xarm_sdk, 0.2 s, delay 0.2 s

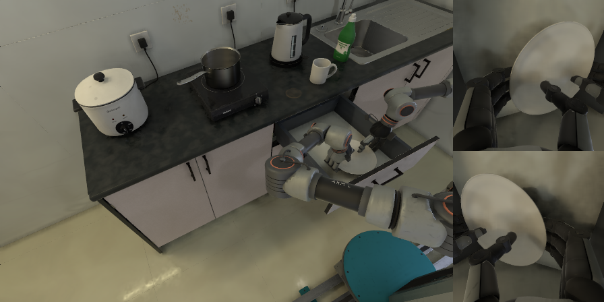R 456 -80 692, 0 37 -93, 0 -93 -37, 41, tips 0 -30 145, 23 29 147, 0 29 147, -23 28 147. L 455 60 692, 0 -38 -93, 0 -93 38, 41, tips 0 30 145, 23 -28 146, 0 -29 147, -23 -28 147. Base. Camera 98 714 1605, 58 -20 -79, -44 -89 -9
right.set_servo_cartesian([456.0, -80.0, 692.2, -158.0, 0.1, 0.0])
right.set_gripper_position(274)
right.move_thumb(0.0, -29.8, 144.6)
right.move_index(23.0, 28.5, 146.6)
right.move_middle(0.0, 28.5, 147.1)
right.move_ring(-23.0, 28.3, 146.7)
left.set_servo_cartesian([455.0, 59.8, 692.3, 157.9, 0.1, 0.1])
left.set_gripper_position(276)
left.move_thumb(0.0, 29.6, 144.8)
left.move_index(23.0, -28.3, 146.5)
left.move_middle(0.0, -29.0, 146.7)
left.move_ring(-23.0, -28.5, 146.6)
base.move(0.0, 0.0, 0.0)

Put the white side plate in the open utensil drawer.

right.set_servo_cartesian([455.0, -79.7, 676.2, -158.1, 0.0, -0.1])
right.set_gripper_position(173)
right.move_thumb(0.0, -29.7, 144.7)
right.move_index(23.0, 28.2, 146.5)
right.move_middle(0.0, 24.9, 145.8)
right.move_ring(-23.0, 28.1, 146.5)
left.set_servo_cartesian([454.2, 58.7, 676.1, 157.9, 0.1, 0.1])
left.set_gripper_position(254)
left.move_thumb(0.0, 30.1, 144.9)
left.move_index(23.0, -28.3, 146.2)
left.move_middle(0.0, -25.2, 145.7)
left.move_ring(-23.0, -28.1, 146.5)
